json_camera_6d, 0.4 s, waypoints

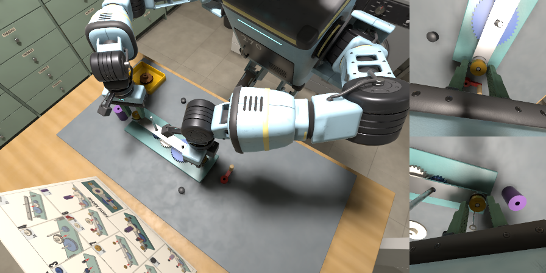R -230 -77 704, 0 45 89, -99 -12 6, 35. L -10 62 633, 1 45 89, 44 -80 40, 35. Base. Camera 676, 0 -45 -89
{"right": {"position": [-0.230, -0.077, 0.704], "rotation": [-0.135, 0.884, -0.448, -0.991, -0.119, 0.063], "gripper": 0.035}, "left": {"position": [-0.010, 0.062, 0.633], "rotation": [-0.898, -0.390, 0.204, 0.440, -0.802, 0.405], "gripper": 0.035}, "base": [0.000, 0.000, 0.000]}

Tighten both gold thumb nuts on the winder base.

{"right": {"position": [-0.230, -0.076, 0.706], "rotation": [-0.332, 0.842, -0.425, -0.943, -0.296, 0.150], "gripper": 0.024}, "left": {"position": [-0.009, 0.062, 0.633], "rotation": [-0.797, -0.537, 0.277, 0.604, -0.712, 0.358], "gripper": 0.024}, "base": [0.001, -0.001, 0.000]}
